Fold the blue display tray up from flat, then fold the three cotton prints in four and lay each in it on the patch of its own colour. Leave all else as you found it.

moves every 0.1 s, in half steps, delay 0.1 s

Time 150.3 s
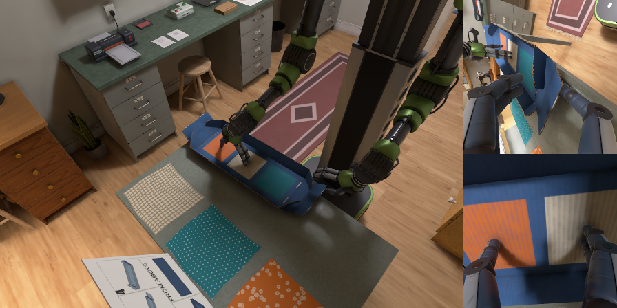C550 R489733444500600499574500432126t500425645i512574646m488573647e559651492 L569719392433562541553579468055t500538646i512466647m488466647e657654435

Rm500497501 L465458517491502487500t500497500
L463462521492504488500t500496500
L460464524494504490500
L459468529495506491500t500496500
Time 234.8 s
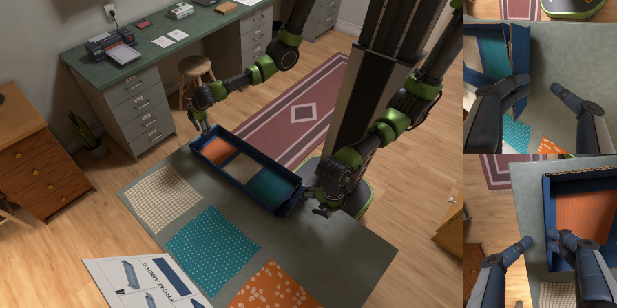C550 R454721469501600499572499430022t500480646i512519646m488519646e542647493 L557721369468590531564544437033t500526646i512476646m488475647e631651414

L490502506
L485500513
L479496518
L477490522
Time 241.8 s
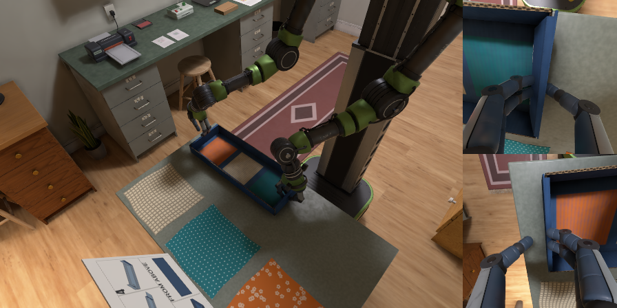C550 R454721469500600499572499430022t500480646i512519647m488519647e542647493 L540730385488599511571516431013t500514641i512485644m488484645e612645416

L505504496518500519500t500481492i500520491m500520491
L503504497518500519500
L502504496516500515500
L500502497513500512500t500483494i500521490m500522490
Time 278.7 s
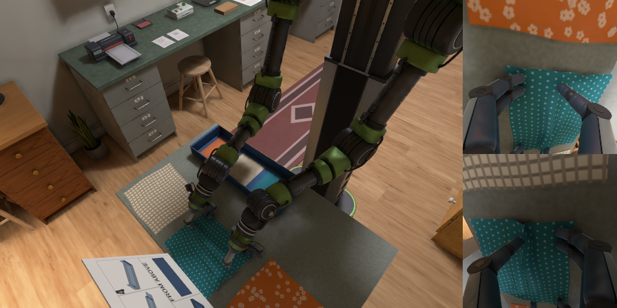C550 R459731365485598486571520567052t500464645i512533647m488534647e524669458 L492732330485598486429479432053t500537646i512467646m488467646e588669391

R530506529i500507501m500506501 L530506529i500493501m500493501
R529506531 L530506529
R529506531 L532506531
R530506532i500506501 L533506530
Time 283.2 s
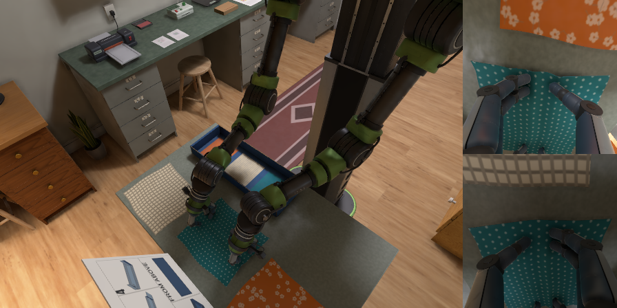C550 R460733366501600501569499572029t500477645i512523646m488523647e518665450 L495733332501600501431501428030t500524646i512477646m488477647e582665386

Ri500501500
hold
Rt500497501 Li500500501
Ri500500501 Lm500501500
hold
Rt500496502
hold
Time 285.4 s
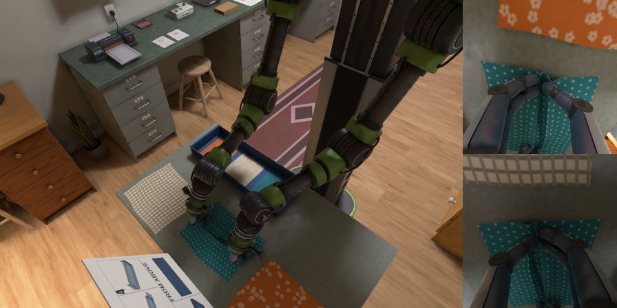C550 R460733366501600500569499572000t500491646i512507647m488508647e519665451 L495733332501600501431501428003t500511646i512490647m488492647e582665387

R504508505i500494500 Lt500493499i500506499m500507499
Rt500500499i500494499m500493499 L504508502t500498499i500507499m500508499
R503508503t500505498i500497498m500496498 Li500507499m500503498
Rt500510497i500495497m500494497 Li500507499
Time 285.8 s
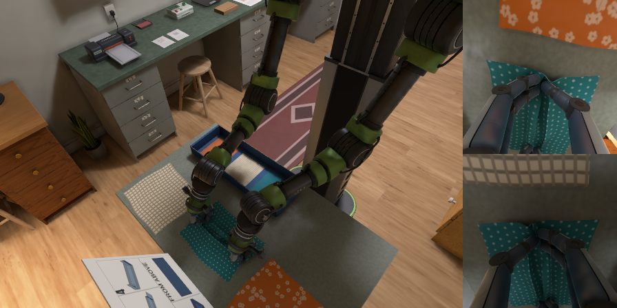C550 R460733367501600501569499572000t500489646i512504648m488505648e519665451 L495733333501600501431501428001t500511647i512493648m488494648e582665386

Rt500512496i500494497m500493497 Lt500493497i500503498m500505497
Rm500493497 Lt500490496i500505497m500508497
L504506502t500487495i500507496m500510496
hold
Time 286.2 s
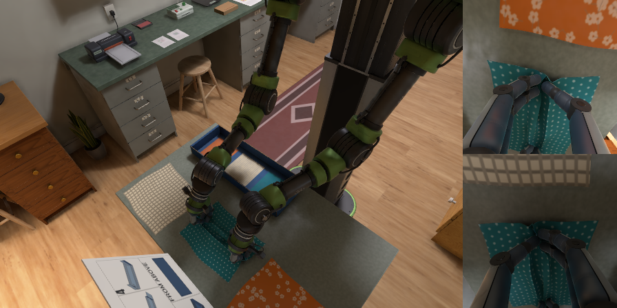C550 R460733366501600500569499572000t500492646i512505647m488506647e519665451 L495733332501600501431501428000t500511646i512493647m488494647e582665386

hold
hold
hold
R503500503 L504498502
R503492503 L504490502
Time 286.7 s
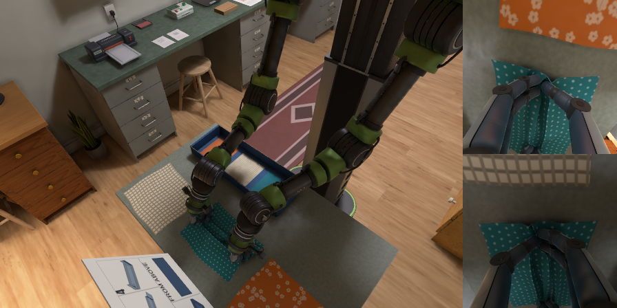C550 R460733366501600501569499572000t500492646i512505647m488506647e519665451 L495733332501600501431501428000t500510646i512494647m488494647e582665387

R501480504 L504478502
R501466504 L504468502
R501456504m500493497 L503456500
R501450504 L504450502
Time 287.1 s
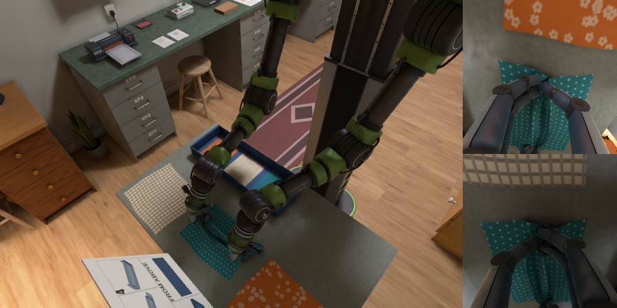C550 R460729367501600501569499572000t500493646i512505647m488505647e519666451 L495729332501600501431502428000t500509646i512493647m488495647e583666387

R501446502 L503448500
R501444502 L503446500
R501444502 L503444500
R501444502 L503444500
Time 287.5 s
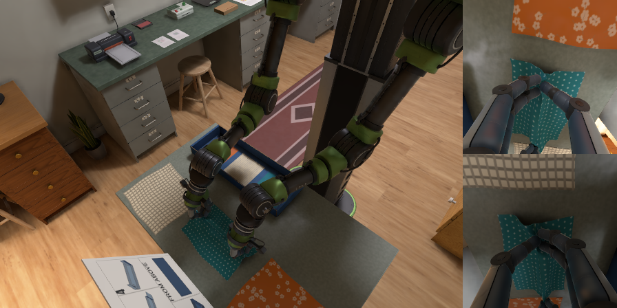C550 R460719367501600501569499572000t500493646i512505647m488505647e519666452 L496719332501600501431502428000t500509646i512493647m488495647e583666387

R501446502 L501444502
R501446502 L501446502
R501450502 L501448502
R501452502 L501454502
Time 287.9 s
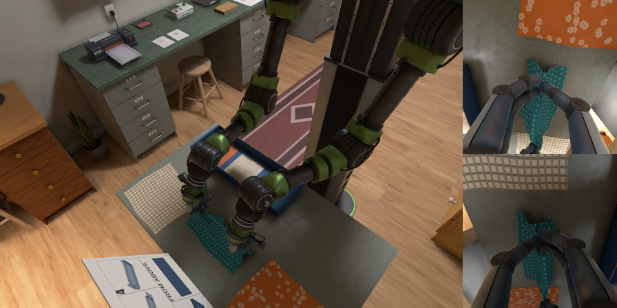C550 R460712367501600501569499572000t500493646i512505647m488505647e519665451 L496712332501600501431502428000t500509646i512493647m488495647e582666387

R501458502 L503458500
R501464502 L502464499
R501476502 L503476500
L501486502
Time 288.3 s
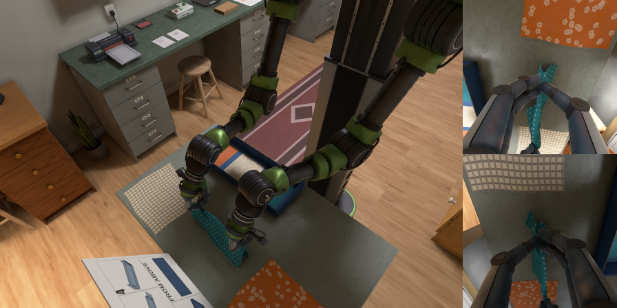C550 R460706367501600501569499572000t500493646i512505647m488505647e519665451 L496706332501600501431502428000t500509646i512493647m488495647e582665386

hold
hold
hold
hold
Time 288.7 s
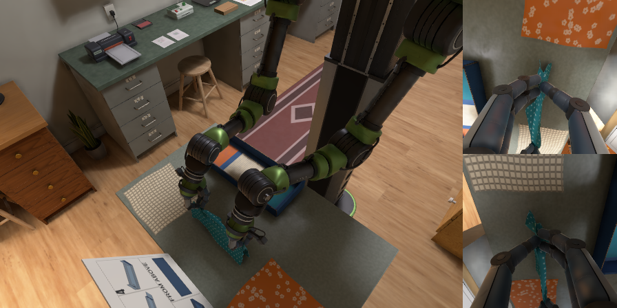C550 R460706367501600501569499572000t500493646i512505647m488505647e519665451 L496706332501600501431502428000t500509646i512493647m488495647e582665386

hold
hold
hold
hold
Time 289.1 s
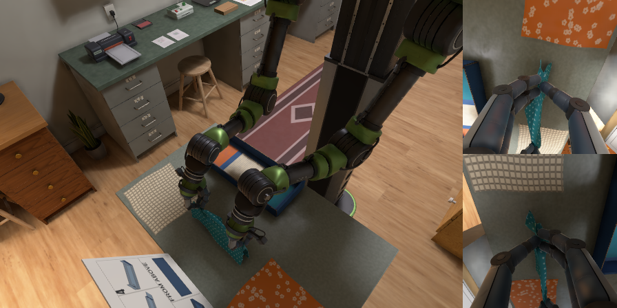C550 R460706367501600501569499572000t500493646i512505647m488505647e519665451 L496706332501600501431502428000t500509646i512493647m488495647e582665386

hold
hold
hold
hold
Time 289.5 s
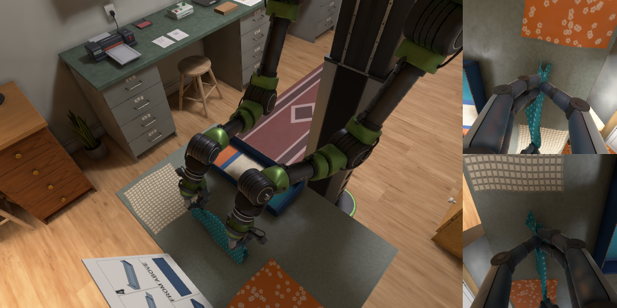C550 R460706367501600501569499572000t500493646i512505647m488505647e519665451 L496706332501600501431502428000t500509646i512493647m488495647e582665386

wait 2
R498498501 L499498498
R488494492500502503500 L488496489498502501500
R475492479498502504500 L475492477497502503500
R463492466497504505500 L462492464495502504500
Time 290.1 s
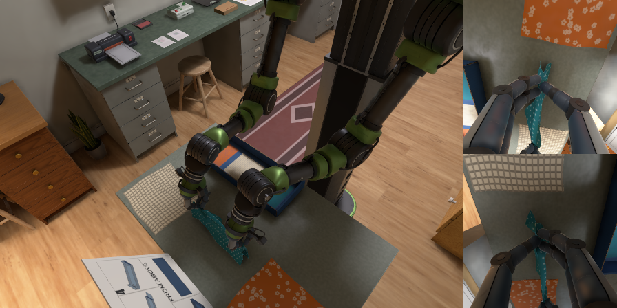C550 R459706366501600501569499572000t500493646i512505647m488505647e518664449 L495705332501600501430501428000t500509646i512493647m488495647e580664385

R457494458495504504500 L454494455494502505500
R457498458495504504500 L454498455494504505500
R462502464494504505500 L459502458494504505500
R475508477492502506500 L471510472495504507500
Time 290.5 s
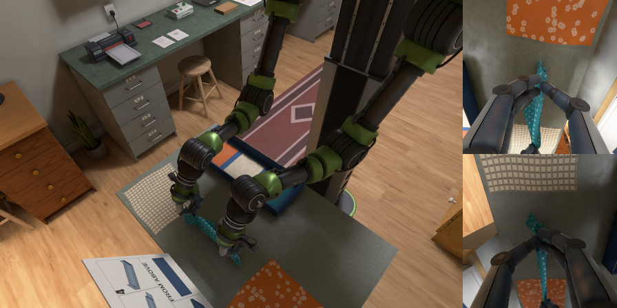C550 R451705359498600499571502570000t500493646i512505647m488505647e513660444 L486705324499600498429498430000t500509646i512493647m488495647e574660381

R489516491492502509500 L486516486492504509500
R505522506491502511500 L501522502491502511500
R517528517489504512500 L516528513488502513500
R528532526488502513500 L525530523488502513500
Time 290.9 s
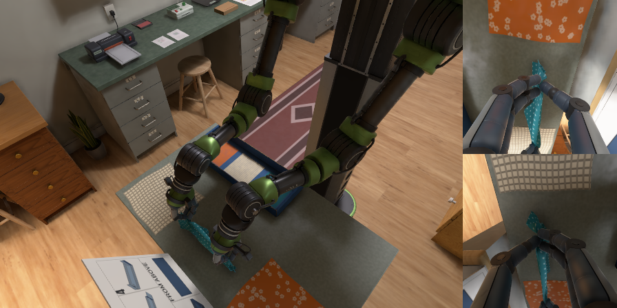C550 R450708358494600495572508569000t500493646i512505647m488505647e515662446 L485708322494600495428492431000t500509646i512493647m488495647e576661382

R533532530486502514500 L532534528486502514500
R535534536486500514500 L535534536486500514500
R538536539486500514500 L540536537486500514500
R541538542488500513500 L541538539486500514500
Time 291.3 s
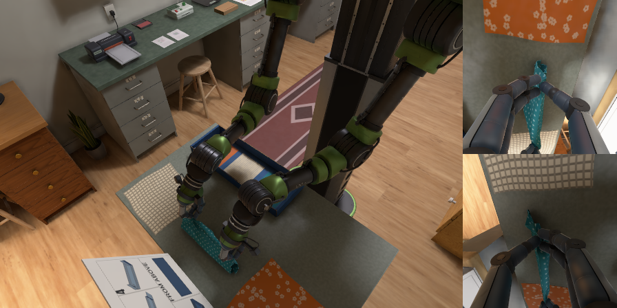C550 R455713362486598488571518568000t500493646i512505647m488505647e523668456 L489713326487598487429482432000t500509646i512493647m488495647e586667389

R543540542488500513500 L542538540488500513500
R543538542488500513500 L543538542488500513500
R543538542486500514500 L543538542488500513500
R543536542486500514500 L543538542486500514500
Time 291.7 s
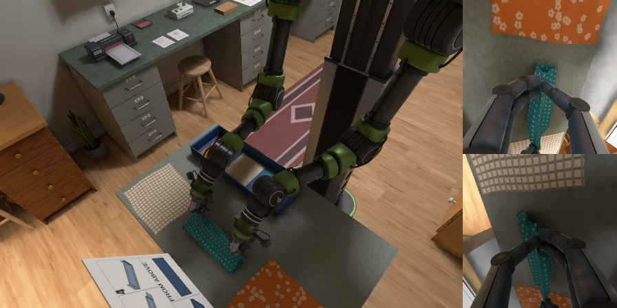C550 R461720368479596481570528566000t500493646i512505647m488505647e530672467 L495719332479596481431472434000t500509646i512493647m488495647e597672396

R543538542486500514500 L543538542486500514500
R542536540488500513500 L542536540486500514500
R541534539488500513500 L542534540488500513500
R540530537488500513500 L540530537488500513500
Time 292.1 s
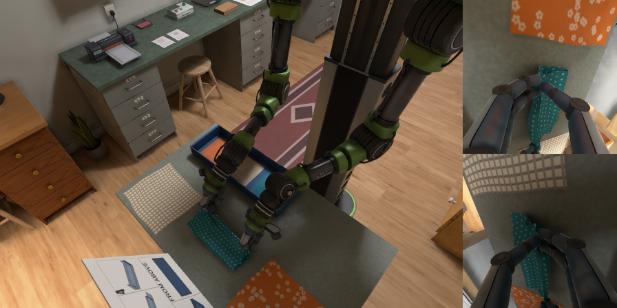C550 R468725374472592474567538564000t500493646i512505647m488505647e537675477 L502725339472592474433462436000t500509646i512494647m488495647e608675402

R538528536488500513500 L538526536488500513500
R534524534488500513500 L534522534486500512500
R532518531488500510500 L532520531489500509500
R528514526 L526514525492500506500
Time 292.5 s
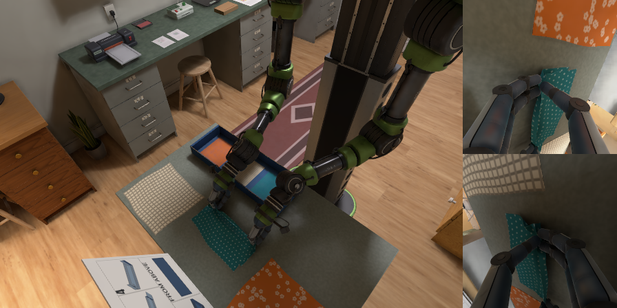C550 R473730380465588468564547561000t500493646i512505647m488505647e542675486 L508730344466588467436453439000t500509646i512494647m488495647e617675407

R521510522 L522510520
hold
R506502508
hold
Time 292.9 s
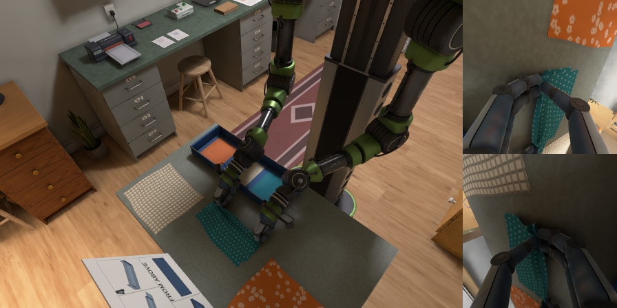C550 R477731383464587465563550559000t500493646i512505647m488505647e543675489 L511731347464587465437450440000t500509646i512494647m488495647e621675408

R503500503501500502500
hold
hold
hold
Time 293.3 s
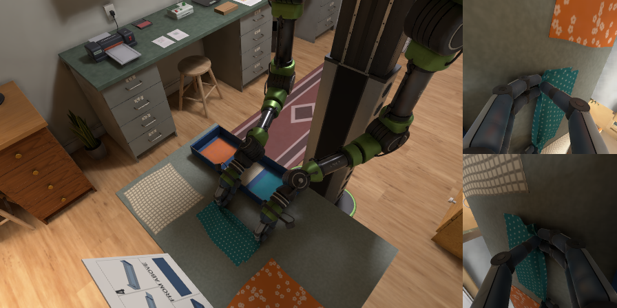C550 R477732383463586466563550559000t500493646i512505647m488505647e544675490 L511731347464587465437450440000t500509646i512494647m488495647e621675408

Rt500506496i500495497m500495497 Lt500493496i500505497m500507497
Rt500497499i500504499m500504499 Lt500502498i500497499m500497499
Rt500487500i500514500m500514500 Lt500512500i500487500m500486500
Rt500484500i500517500m500518500 Lt500515500i500484500m500483500
R500498500i500514500 Lm500485500
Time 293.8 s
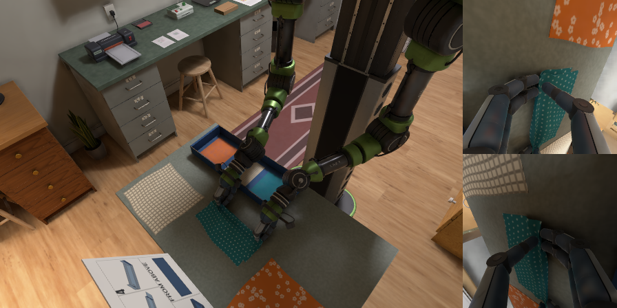C550 R477732383463587466563550560016t500482645i512515647m488515647e544675490 L511731347464587465437450440016t500518645i512484646m488485647e621675408

hold
Ri500504500
Ri500503500
Rm500503501 Li500498501
Ri500503501 Lm500497501
R503500503i500503501 L503500503
R504500505i500503501m500504501 L504500505i500497501
R506498508i500503501 L506498508m500497501
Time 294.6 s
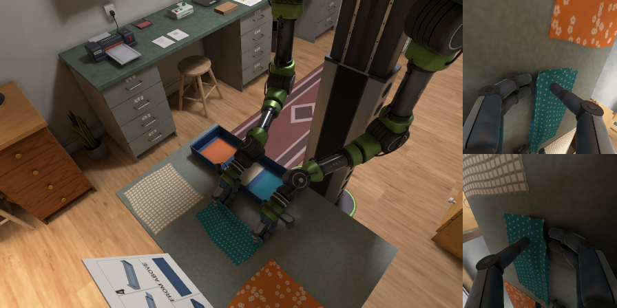C550 R477731383463586466563550559029t500476645i512522646m488522646e543675490 L511731347464587465437450440029t500524645i512478646m488478646e621675408

R512494511 L512494511
R516486515i500503501m500504501 L516486515
R522474520502500499500i500503501 L521476522502502499500
R525460523503500495500i500501500m500501500 L524460525503502497500i500500499m500499500
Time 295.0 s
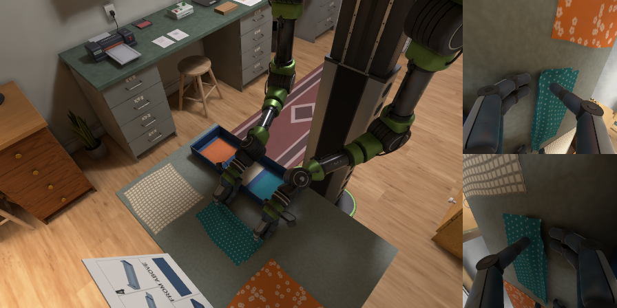C550 R478730384463587466563550560032t500476645i512524647m488525647e545675492 L513730348464587465437450440031t500524645i512476647m488476647e624675409

R528446526505500493500i500499500m500498500 L528448526506500495500m500501499
R526434525508498491500 L526434525509500492500
R525426523509498489500i500498500 L524426525511500488500i500501500
R522426520511500488500 L521426522511500488500m500501500
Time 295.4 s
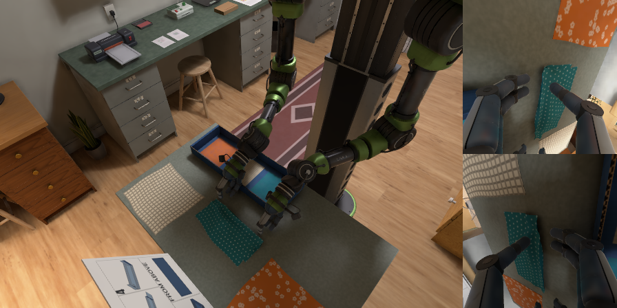C550 R482722388467589469565546561031t500476645i512524647m488524647e546675496 L517722352467589468436454439031t500524645i512476646m488476646e628675411

R520432517511500488500 L517432520511500488500
R516448513509500492500 L514448514508500491500
R509468508506500495500 L508466509
L504484505503500497500
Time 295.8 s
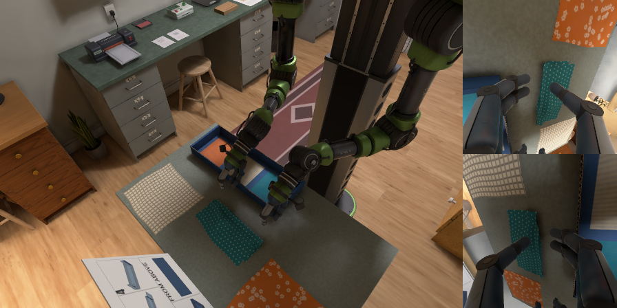C550 R485712391472592473567539563030t500476645i512523647m488523647e546675496 L519712355472592473433461436030t500524645i512477646m488477646e628675410

hold
hold
R501498502
hold
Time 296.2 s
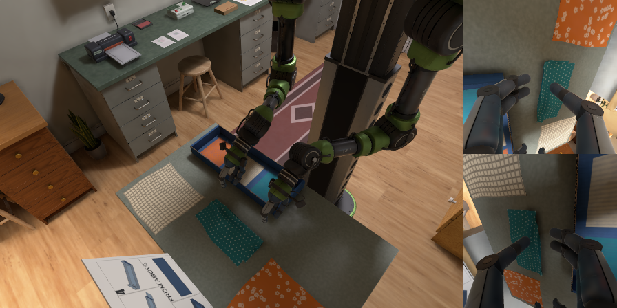C550 R485711391472593474567538564030t500476645i512523647m488523647e546675496 L519711355473593474433462436030t500524645i512477646m488477646e627675410

hold
R485506489505500496500t500504501i500495500m500494500 L487506488503500495500t500496500i500504500m500504500
R471514478508500491500 L472514474508500491500
R456522467512502487500t500505500 L458520462512500487500t500496500i500504500m500505500
R450526463513504484500t500504499i500496499m500496499 L452524456514500486500t500497499m500502499
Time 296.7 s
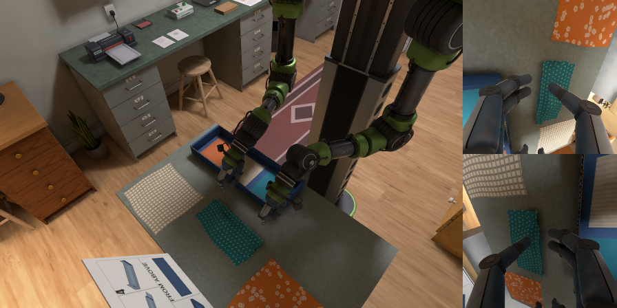C550 R482713389476594478569533565022t500480646i512519647m488518647e544675490 L516713352476594477432467435023t500521645i512481646m488481646e621675408

R450526463514504486500t500502500i500499500m500499500 L450524456514500486500t500488496i500509497m500509497
R452524465514504486500 L452524456512500487500t500496499i500503499m500503499
R453522466514504486500 L452522459512500487500t500491497i500507498m500508498
R452522465514504486500 L454522458512500487500t500505503i500497502m500496502
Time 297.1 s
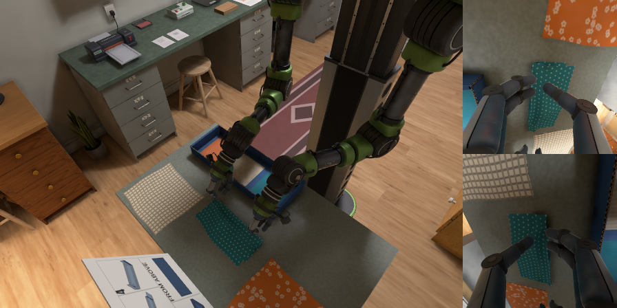C550 R474717383484598486573522565019t500482646i512518647m488517647e537675478 L508717345484598484429478433010t500513643i512486645m488487645e608675402

R453524464513504484500 L451522458514500486500m500496502
R452526465513504484500 L451524458514500486500
R456528467513504484500 L452528459514500486500
R458530470514504486500 L454530461514500486500t500501500i500499500
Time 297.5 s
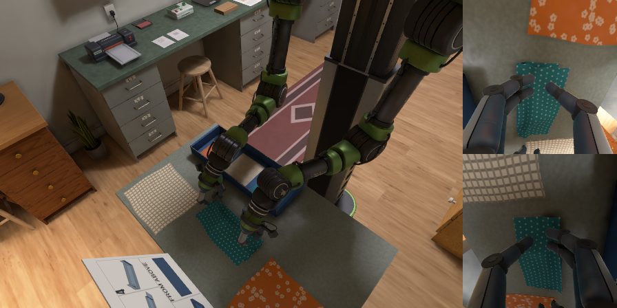C550 R466722377493599493576510565019t500482646i512518647m488517647e530672466 L500722339492599492428489431018t500518646i512483647m488483646e594671395

R461530473514504486500 L456532461515500484500
R465532474513504484500 L460532463515500484500
R471536478511504485500 L467538470515500487500
R479540484509504489500 L475540477511500491500
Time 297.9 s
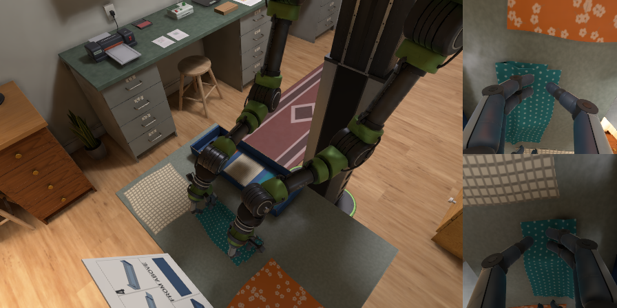C550 R460728373501600501577499563019t500482646i512518647m488517647e522668456 L493727333501600501428501431018t500518646i512483647m488483646e581665387

R488530492 L486532486506500495500
hold
hold
R501500502 L501498502500500500500
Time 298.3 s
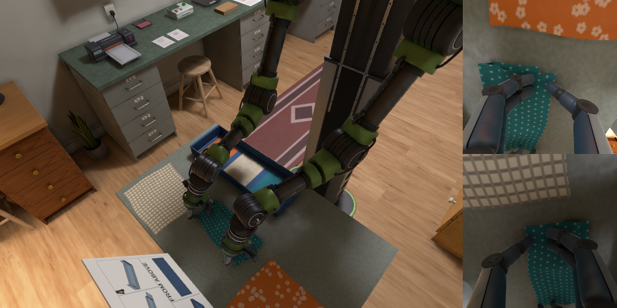C550 R459732372504600503578495562019t500482646i512518647m488517647e519666453 L492732331504600504428505431018t500518646i512483647m488483646e577662384

hold
hold
L501500502
hold
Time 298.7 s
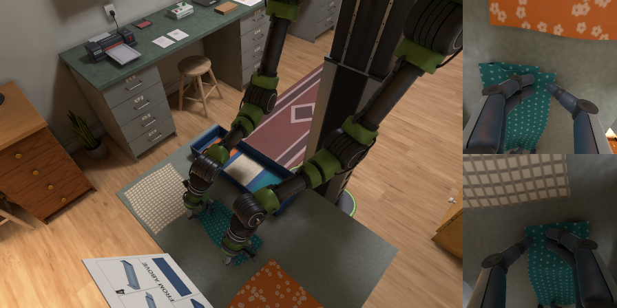C550 R459732372504600503578495562019t500482646i512518647m488517647e519666452 L491732331504600504428505431018t500518646i512483647m488483646e577662384

R501500502 L503502503
R503506503 L503506503
R503510503
R501512502 L503506500
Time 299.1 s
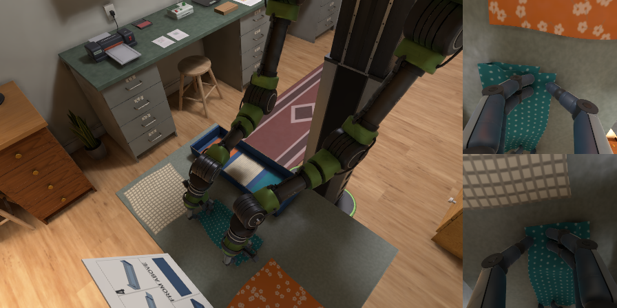C550 R459733372504600503578495562019t500482646i512518647m488517647e519666452 L492733331504600504428505431018t500518646i512483647m488483646e577662384

R503510500
R503510500t500499500
L501502502
R503508503 L501504502
